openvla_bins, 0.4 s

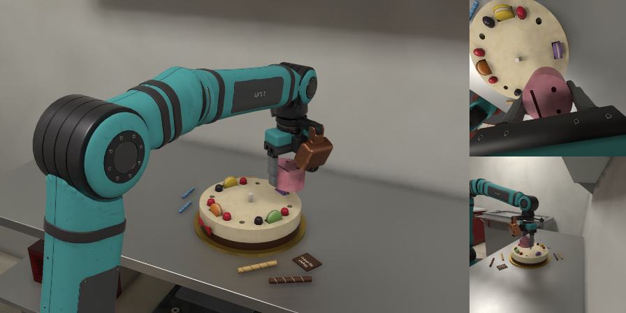R 123 45 1183, -2 90 43, 84 -22 49, 73. Camera 1489, 1 -91 -43

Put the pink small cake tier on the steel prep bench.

188 169 130 128 128 128 161
